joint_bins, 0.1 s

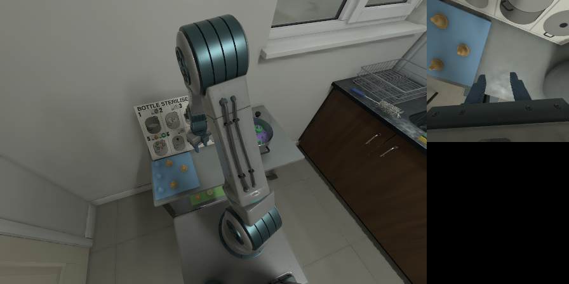R joints -17 24 -12 127 10 29 -28, 447 41 147, 0 -1 -100, 43 -90 1, 43. Torso joints 557. Base. Head -18 52. Camera -6 127 781, 58 -19 -79, -31 -95 0

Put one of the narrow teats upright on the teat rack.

119 136 129 127 134 121 143 99 128 128 128 128 128 128
